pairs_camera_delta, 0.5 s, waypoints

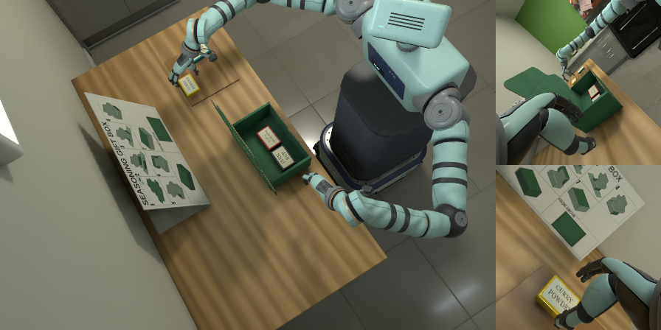R -214 -301 1448, 9 33 94, -85 51 -10, 67, tips 12 -1 105, 18 79 105, 3 79 106. L 196 64 1209, -6 19 98, 70 71 -9, 36, tips 13 -15 104, 18 -63 105, 3 -64 105. Base. Camera 2190, -9 -33 -94

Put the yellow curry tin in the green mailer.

R: position x=+4 y=+16 z=+39 grip=+1 thumb thumb_x=+0 thumb_y=+0 thumb_z=+0 index index_x=+0 index_y=+0 index_z=+0 middle middle_x=+0 middle_y=+0 middle_z=+0 | L: position x=+0 y=+0 z=+0 grip=+1 thumb thumb_x=+0 thumb_y=+0 thumb_z=-1 index index_x=+0 index_y=+0 index_z=+0 middle middle_x=+0 middle_y=+0 middle_z=+0 | base forward=+0 left=+0 turn_left=+0.0
